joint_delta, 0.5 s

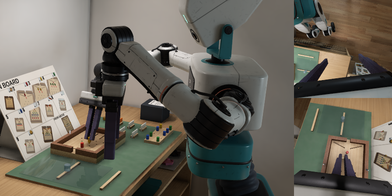R joints 91 63 -100 101 -78 63 -36, 487 -251 69, 13 36 -92, 94 -35 0, 10. L joints 120 72 -88 110 -69 115 -137, 359 361 289, 0 0 -100, 0 100 0, 128. Torso joints 329. Base. Camera 280 1494 733, 0 -96 -27, -100 -2 7

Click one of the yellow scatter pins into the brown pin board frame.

R491502497499494489495490 B500500500
